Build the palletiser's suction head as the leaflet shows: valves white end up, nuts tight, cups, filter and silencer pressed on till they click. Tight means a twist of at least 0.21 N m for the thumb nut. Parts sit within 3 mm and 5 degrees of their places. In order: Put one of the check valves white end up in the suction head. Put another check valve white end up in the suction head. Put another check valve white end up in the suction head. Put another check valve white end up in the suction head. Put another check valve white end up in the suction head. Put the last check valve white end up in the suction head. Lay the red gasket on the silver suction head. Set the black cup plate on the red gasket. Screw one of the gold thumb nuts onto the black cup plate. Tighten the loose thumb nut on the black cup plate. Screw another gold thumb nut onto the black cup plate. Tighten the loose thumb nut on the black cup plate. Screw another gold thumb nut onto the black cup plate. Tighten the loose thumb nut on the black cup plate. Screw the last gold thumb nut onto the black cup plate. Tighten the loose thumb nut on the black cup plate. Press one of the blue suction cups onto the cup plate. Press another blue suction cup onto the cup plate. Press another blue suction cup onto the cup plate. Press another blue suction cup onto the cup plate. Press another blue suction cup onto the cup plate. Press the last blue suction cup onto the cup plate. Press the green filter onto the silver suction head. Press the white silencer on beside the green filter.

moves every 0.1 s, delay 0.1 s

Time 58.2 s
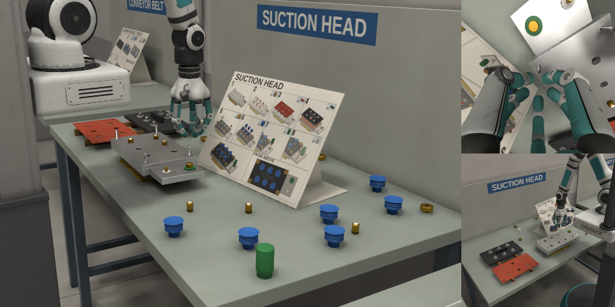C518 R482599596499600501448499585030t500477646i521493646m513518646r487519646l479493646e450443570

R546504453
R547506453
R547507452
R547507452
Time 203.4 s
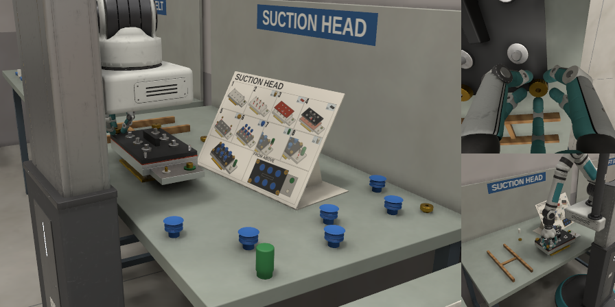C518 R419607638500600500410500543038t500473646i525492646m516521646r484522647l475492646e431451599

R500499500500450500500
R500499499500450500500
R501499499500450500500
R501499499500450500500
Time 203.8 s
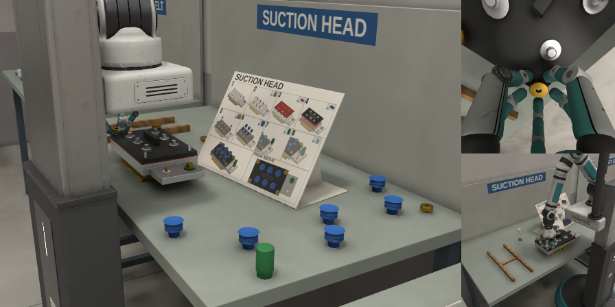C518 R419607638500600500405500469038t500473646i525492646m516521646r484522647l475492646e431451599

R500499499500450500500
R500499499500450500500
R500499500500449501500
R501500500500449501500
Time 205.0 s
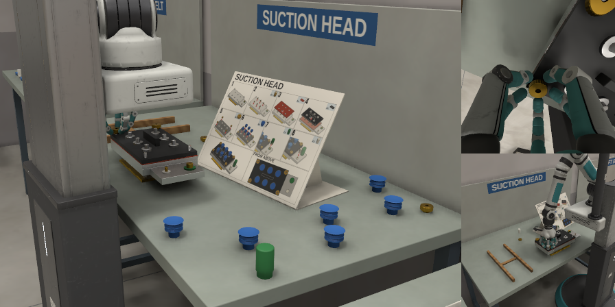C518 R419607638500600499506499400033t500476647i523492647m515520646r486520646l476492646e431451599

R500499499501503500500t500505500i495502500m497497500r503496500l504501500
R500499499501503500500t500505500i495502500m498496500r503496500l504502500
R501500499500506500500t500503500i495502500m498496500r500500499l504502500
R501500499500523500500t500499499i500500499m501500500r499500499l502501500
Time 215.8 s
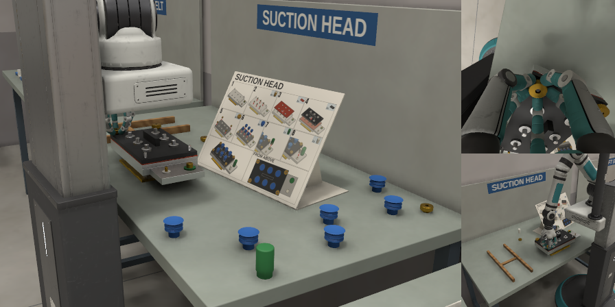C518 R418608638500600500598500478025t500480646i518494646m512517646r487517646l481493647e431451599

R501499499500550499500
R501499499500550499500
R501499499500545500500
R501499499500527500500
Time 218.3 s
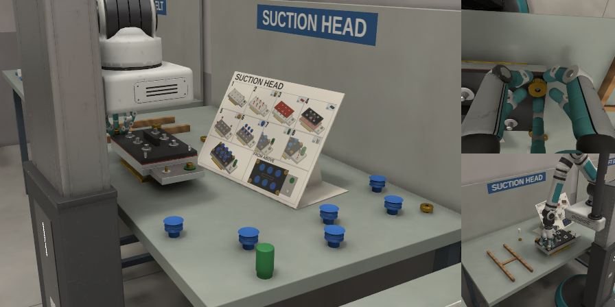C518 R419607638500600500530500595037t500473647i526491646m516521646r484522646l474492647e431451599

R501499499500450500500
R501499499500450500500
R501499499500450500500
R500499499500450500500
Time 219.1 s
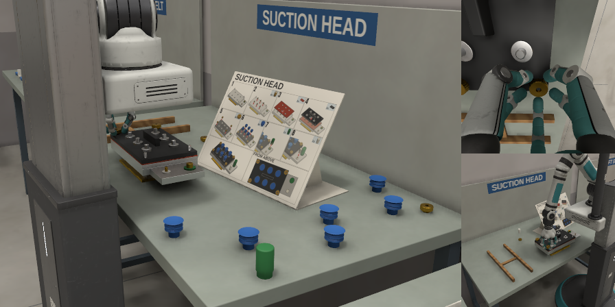C518 R419608638500600500403500524037t500473646i526491646m516521646r484522646l474492647e431451599

R500499499500449500500
R500499499500450500500
R500499499500450500500
R501499499500450500500
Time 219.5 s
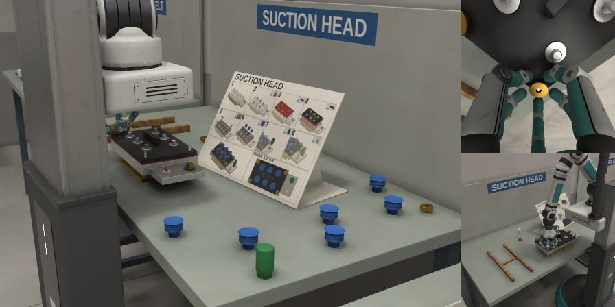C518 R419608638500600500409500458037t500473647i526491646m516521646r484522646l474492647e431451599

R501499499500450500500
R501500499500450500500
R500500499500450500500
R500499499500455501500
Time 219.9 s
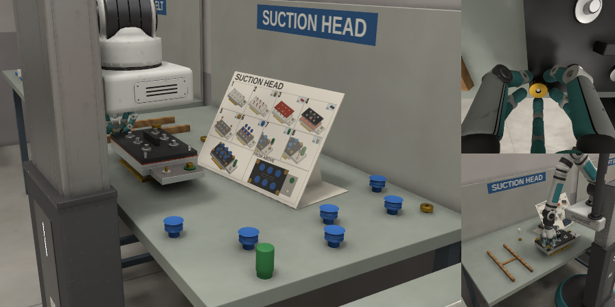C518 R419608638501600500473500404037t500473646i526491646m516521646r484522646l474492647e431451599

R500499499500473501500
R501499499500491500500
hold
hold
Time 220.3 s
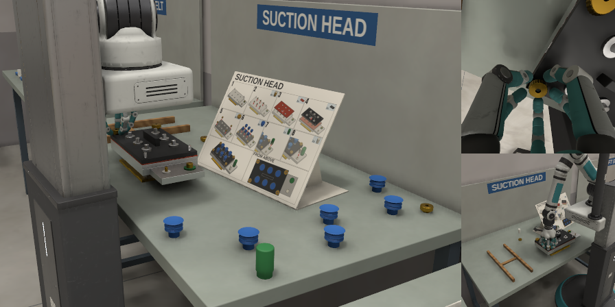C518 R419608638500600500507500400037t500473646i526491646m516521646r484522646l474492647e431451599

R500499499500502500500t500502500i499501500m499498500r501499500l502501500
R500499499500503500500t500505500i496502500m497496500r503496500l505501500
R500500500500503500500
R501500500500502500500t500505500i496501500m497496500r503496500l505502500
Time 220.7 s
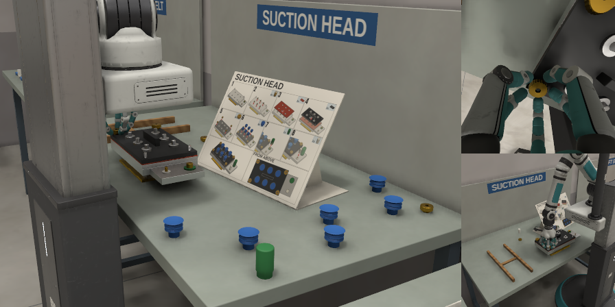C518 R419607638500600500505500400034t500476647i525492646m515520647r485521647l476492647e431451599

R501499499500502500500t500505500i496501500m497496500r503496500l505502500
R500499499500506500500t500505500i496501500m500500499r500499500l505502500
R500500499500524500500t500500499i496501500m500500499r500500499l500500499
R501500499500542500500t500504498i496501498m496495497r503495497l506502497
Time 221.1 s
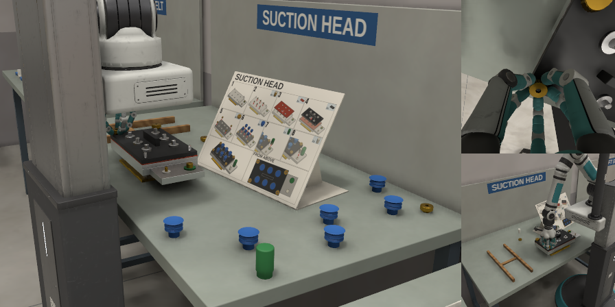C518 R419607638500600499499499400027t500480648i520493647m513518647r487518647l480494648e431451599

R501500498500550500500t500513493i485505491m487484490r511484490l518505490
R500499499501551500500t500521488i475509483m481476482r517476482l529508482
R500499499500551500500t500524485i471511479m479474478r520473478l532509477
R500499499500551500500r519474479l532508478
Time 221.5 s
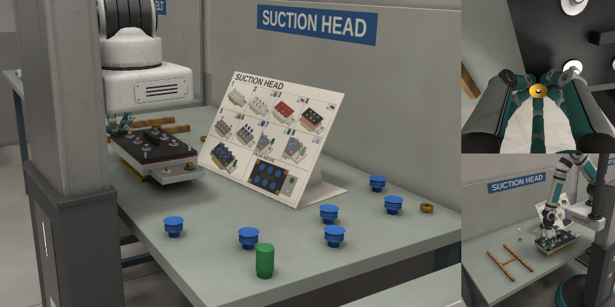C518 R419608638500600500435500424024t500481646i518493646m513516646r488516646l481495646e431451599

R500499499500551500500m478476479
R500498499500551500500l532507478
R500498500500552500500
R500499500500552500500
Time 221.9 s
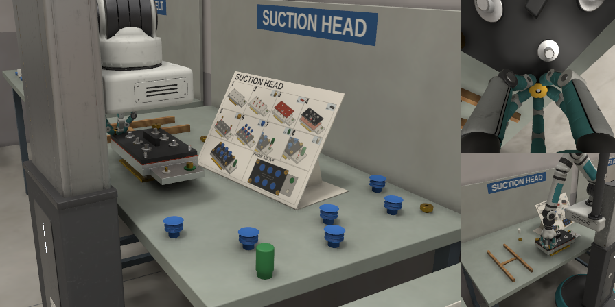C518 R419608638500600500400500493023t500481646i518493646m513515646r488516646l481495646e431451599

R500499500500551500500
R500498500500551500500
R500498500500551500500m477477479l532506478
R500499500500551500500
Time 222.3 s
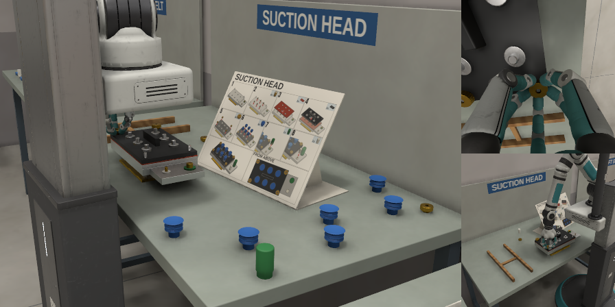C518 R419608637500600500425500566023t500481646i518493646m513515646r488516646l482495646e431451599

R500499500500551500500
R500498500500552500500
R501498500500552500500
R501499500500551500500
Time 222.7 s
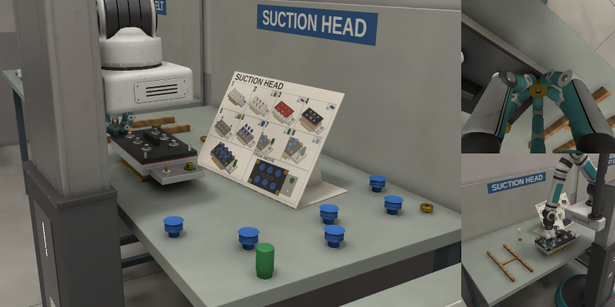C518 R419608637500600499493501600023t500481646i518494646m513515646r488516646l481494646e431451599

R501499500500548500500
R501498500500536500500
R501498500500523500500
R501498500501518500500i473512480m477478479r519475480l533506478
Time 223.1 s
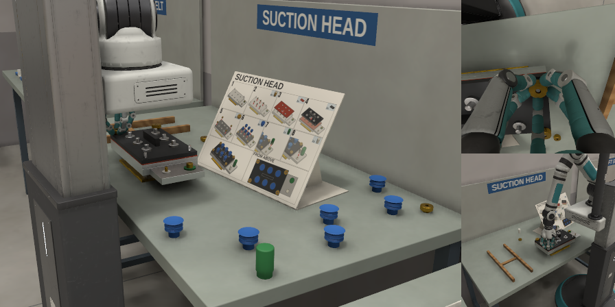C518 R418608638500600499558501582023t500481646i518493646m513515646r488516646l481494646e431451600

R501498500501517500500
R501498500500517500500
R501499500500518500500
R501499500500518500500i473513479m476478479r519475479l533505477
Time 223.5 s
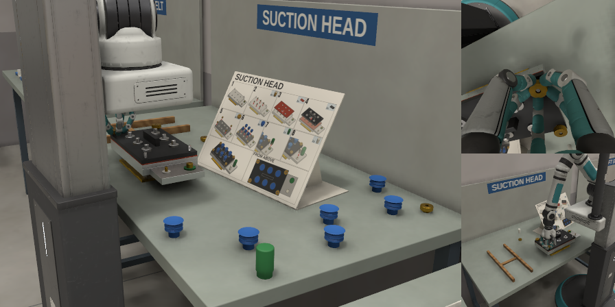C518 R418608638500600499580500561023t500481646i518493646m513515646r489516646l481495647e431451599

R501498500500517500500
R501499500500517500500
R501499500501517500500m475479479r518474479l534503477
R501498500501513500500
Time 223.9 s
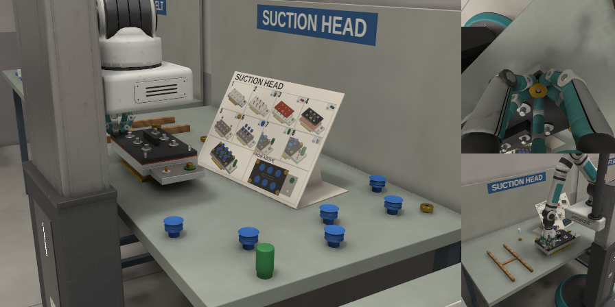C518 R418608638500600499592500538023t500481646i517492645m514514646r490517646l481495647e430451599

R501498500500508500500i473515479m473480479r516474480l534502477
R501499500500507500500
R501499500500507500500i474517479m473479478r514472479l532506477
R502498500500506500500m476477478l529511478
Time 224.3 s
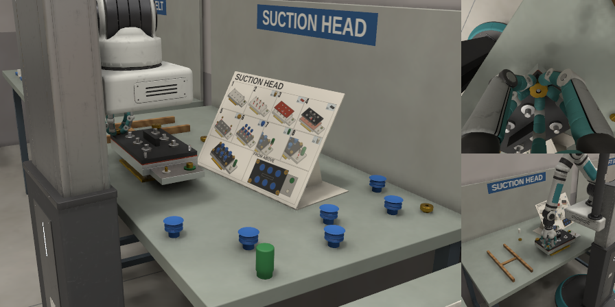C518 R418608637501600499596500527023t500482646i517491645m512517646r491518646l484490646e430451599

R502498500500506500500
R502499500501507501500i474518479m478476478r513471479l529512478
R502498500501507501500
R502498501500507500500
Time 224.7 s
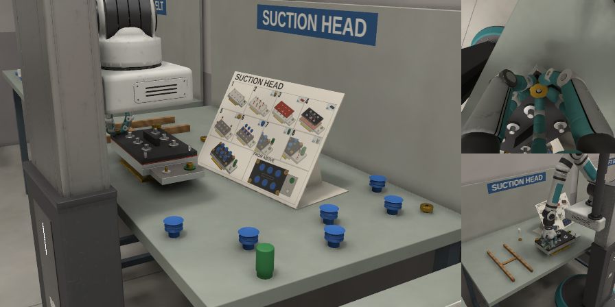C518 R418608637500600500598500519023t500482646i517491645m511517646r491518646l484491646e431451599

R501499501500507500500
R502498500500506500500i475519479m478475478r512469479l529512478
R502498500500506500500
R502499501500507500500t500522486i475521478r510468478
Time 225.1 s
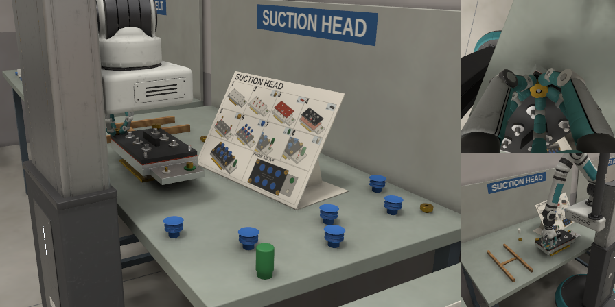C518 R418608637500600500599500510023t500482646i517491645m512516646r491518646l483492646e431451599

R502499500500507500500
R502498500501507500500
R502499500501507500500
R502499500500507500500i476522479m478475478r509467479
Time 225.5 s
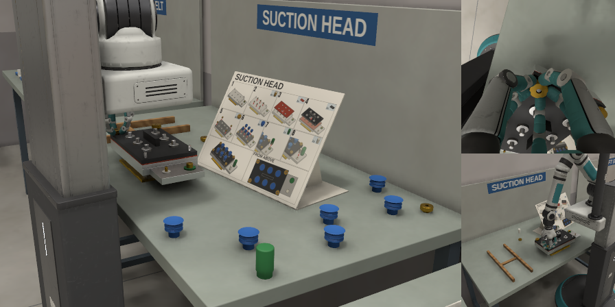C518 R418608637500600500600500502023t500482646i517491645m512516647r491518646l483493646e430451599

R502498500500507500500
R502499500500507500500t501522487i476523479r508466478
R502499500500507501500
R502499500500507501500
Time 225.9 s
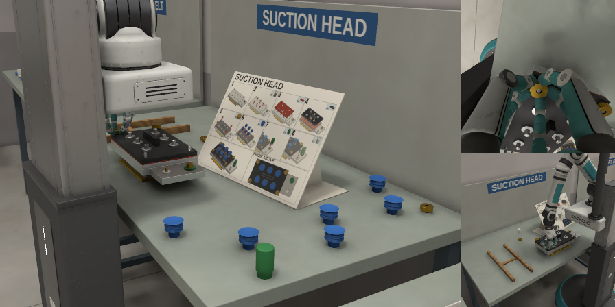C518 R418608637501600500600499493023t500482646i517491645m513516647r491518646l483494646e430451599

R501499499500499500500t501521487i477524479r507465478
hold
Rt501521487i477525478r506465477
hold
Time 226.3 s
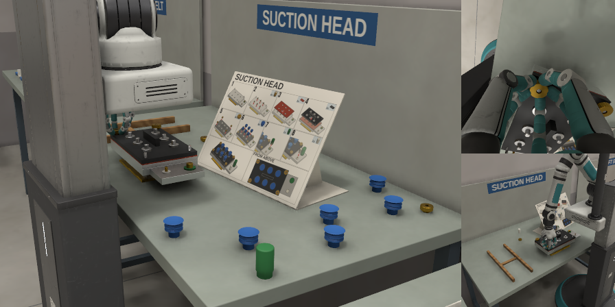C518 R418608638500600499600500493023t500482646i517492645m513516647r491518647l483493646e430451599

hold
R501499499500505500500t501521487i477525478m478475477r506464477l530511478
R501499499500509500500
R501499499500510500500
R501499500500510500500t501521487i478525478r505463476
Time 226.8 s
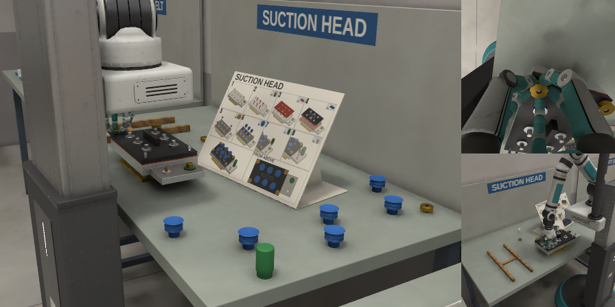C518 R418608638501600499599499488023t500482646i517492645m513516647r491518647l483494646e430451599

hold
hold
Rt501516491i480519484m482480484r506470482l524508484
R501498499t500506497i493506496m493493496r503490496l509503496
Rt500499500i501500500m500500501r499500500l500500501
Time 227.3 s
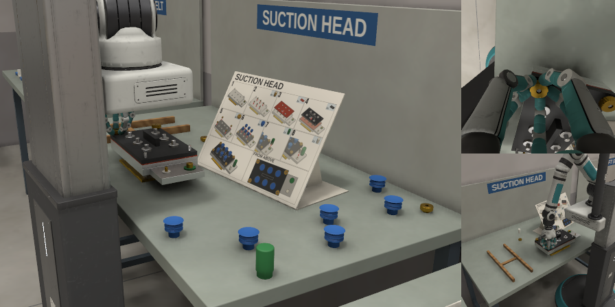C518 R418608638501600499598499481024t500482646i517492645m513516647r491519647l483494646e430451600

Rm500501500r499500500l499500500
Rt500500499
Rt500500499i501501500m500501499r499499500l500500499
Rt500498499i503501499m501502499r497501499l498499499
R501499499500501500500t500493500i508500500m503506499r494504499l493498499
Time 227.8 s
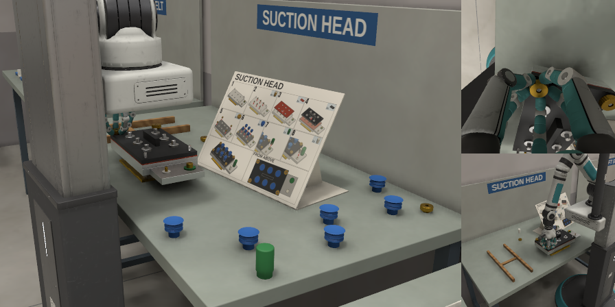C518 R418608638501600499598499480029t500479646i519490646m515518647r490521647l480493647e430451599

Rt500491500i510500500m502505499r492504499l492498499
R500498499t500497501i504501501m499501500r497500500l497499500
R500489499t500499500m499500500r499499500l499500500
R503479499t500501500
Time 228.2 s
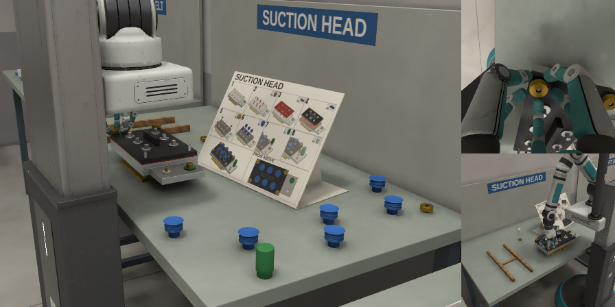C518 R418607638501600499598499479040t500472646i527491646m517522646r484523646l474492646e430451599

R517475495501502501500r500499500
R533477490501503501500
R548483486500503500500
R558489482499504499500
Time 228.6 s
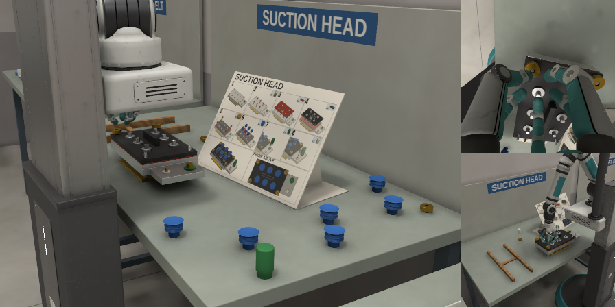C518 R425598635500600500597501477038t500473646i526492646m516521646r484522646l474492646e437444591

R562494480500504499500
R563496479500503500500
R563498477500503499500
R562499475500504499500
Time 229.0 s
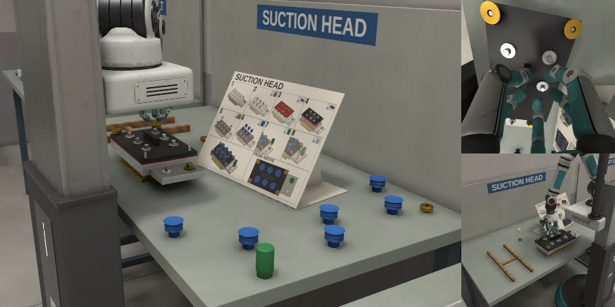C518 R452594627499600500596501471038t500473646i526492646m516521646r484522646l474492646e450439584

R561499472500504499500
R560498470500505499500
R558498467499505499500
R556498464499505499500
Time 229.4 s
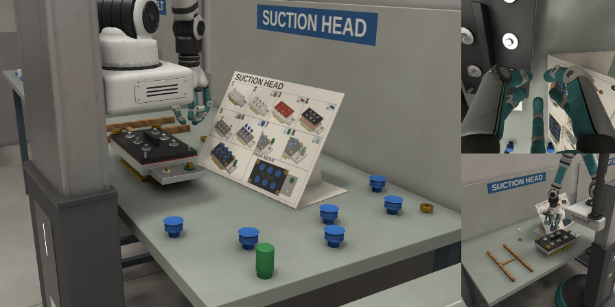C518 R479594615499600501594502465038t500473646i526492646m516521646r484522646l474492646e462438577

R553497460499505498500
R551497456499505498500
R548497453500506499500
R545496451500506499500
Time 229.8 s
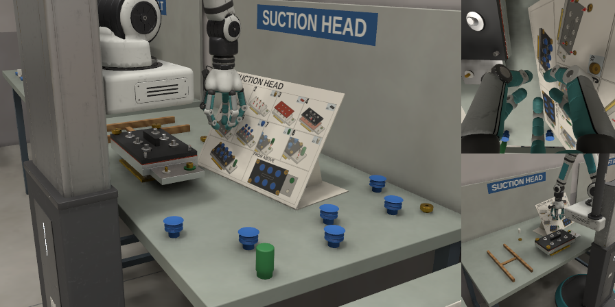C518 R502593597499600500591501458038t500473646i526492646m516521646r484522646l474492646e472437568

R543496449499505499500
R541496447499505499500
R540496446499506499500
R540496446498506499500
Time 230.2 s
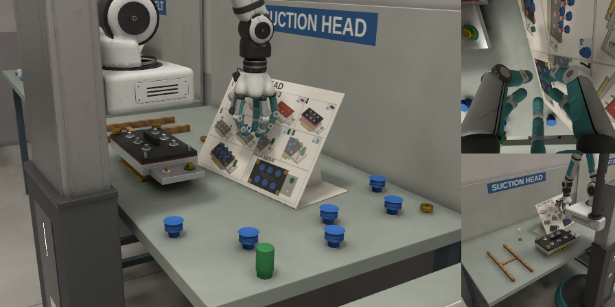C518 R520591575499600501587502450038t500473646i526492646m516521646r484522646l474492646e479437558

R540497446498505499500
R541499447499505499500
R544500448499505500500
R546502451499505500500
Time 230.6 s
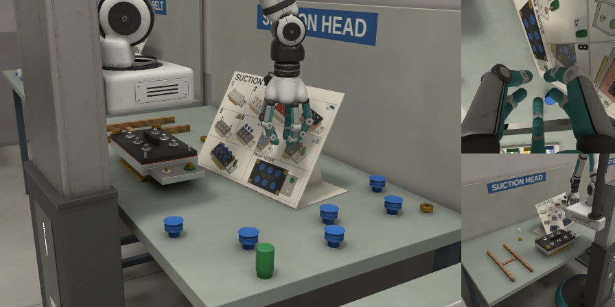C518 R538590552500600501582501443038t500473646i526492646m516521646r484522646l474492646e487440548

R549505456499505499500
R553508462499504499500
R557513471499504500500
R560517481499505500500
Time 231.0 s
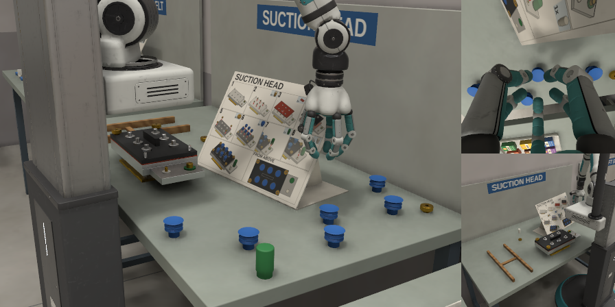C518 R559592532499600501578501437038t500473646i526492646m516521646r484522646l474492646e499448539

R561521493499504499500
R561523502499504499500
R560525508499503499500
R558527513500502499500
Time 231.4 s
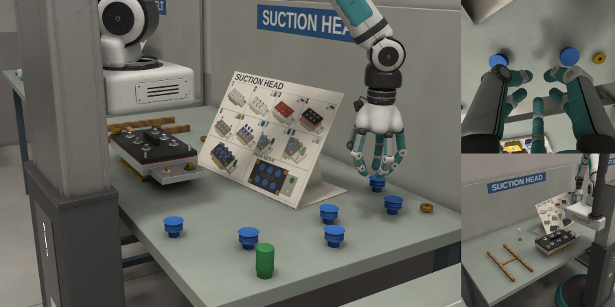C518 R586601527499600500573501432038t500473646i526492646m516521646r484522646l474492646e517465536

R554527516
R550526516
R539520514
R526514510
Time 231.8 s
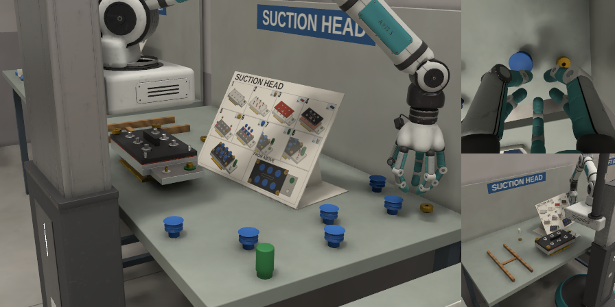C518 R613614533498600500572502431038t500473646i526492646m516521646r484522646l474492646e532493539

R513506506
hold
R499499501
hold
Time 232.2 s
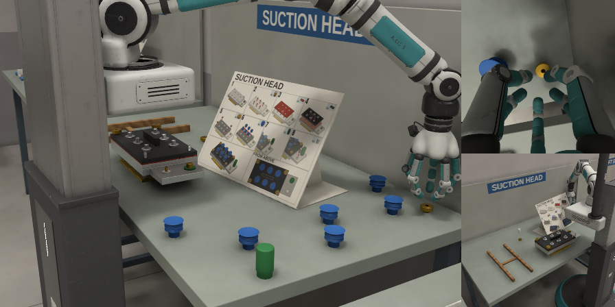C518 R618617535499600500572501431038t500473646i526492646m516521646r484522646l474492646e533498540

hold
hold
R498499501
hold
hold
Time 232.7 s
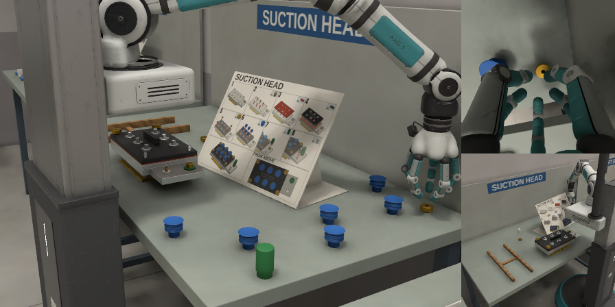C518 R618617535499600501572501431038t500473646i526492646m516521646r484522646l474492646e533498540

hold
R501505504
R503511508500501499500
R503516508
R502517506499500499500
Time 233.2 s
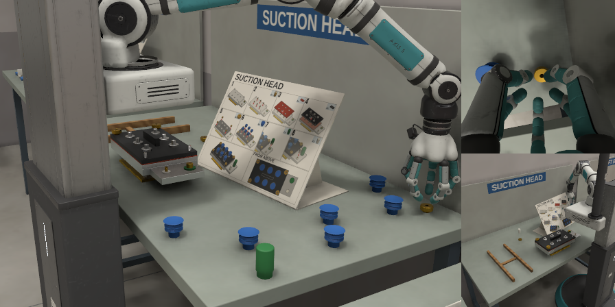C518 R619620537500600501572501430038t500473646i526492646m516521646r484522646l474492646e534500541

R501516504
R499512502
R499506500
hold
